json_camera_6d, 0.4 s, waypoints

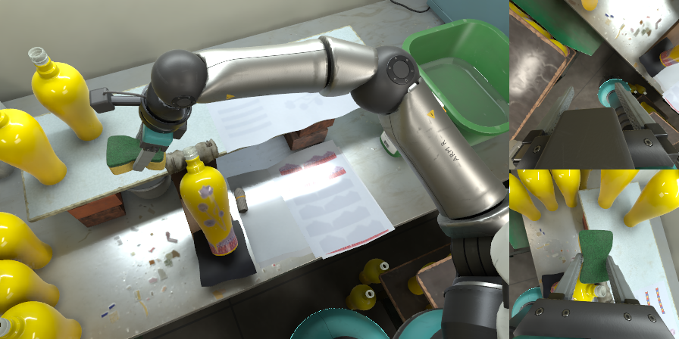R -201 -32 608, -48 35 81, -4 -93 37, 44. L -169 305 443, -3 47 88, 38 -81 44, 80. Camera 814, 3 -47 -88
{"right": {"position": [-0.201, -0.032, 0.608], "rotation": [-0.876, -0.146, -0.460, -0.042, -0.926, 0.375], "gripper": 0.044}, "left": {"position": [-0.169, 0.305, 0.443], "rotation": [-0.923, -0.349, 0.159, 0.383, -0.810, 0.443], "gripper": 0.080}}

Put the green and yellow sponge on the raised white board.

{"right": {"position": [-0.204, -0.107, 0.662], "rotation": [-0.878, -0.168, -0.448, -0.012, -0.928, 0.372], "gripper": 0.043}, "left": {"position": [-0.169, 0.305, 0.443], "rotation": [-0.923, -0.349, 0.159, 0.383, -0.810, 0.444], "gripper": 0.080}}
